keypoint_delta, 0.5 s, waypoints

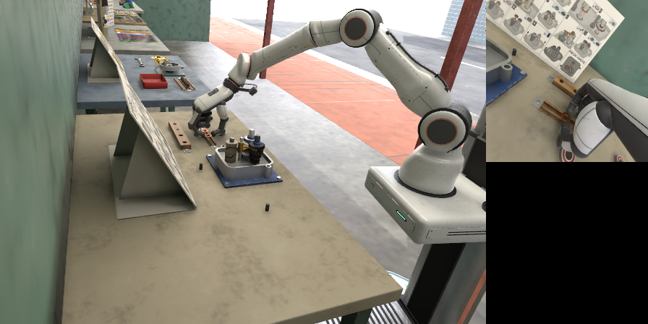R -82 530 1233, -2 100 0, -94 -2 -35, 8, tips 25 45 154, 25 88 156, 9 61 101, -14 57 89, -30 56 80. Base. Camera 534, 4 45 89, 100 -9 0

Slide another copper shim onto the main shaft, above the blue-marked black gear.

R500483500495501498504501501t500503499i500497499m500501493r500501495l500502496 B500500500
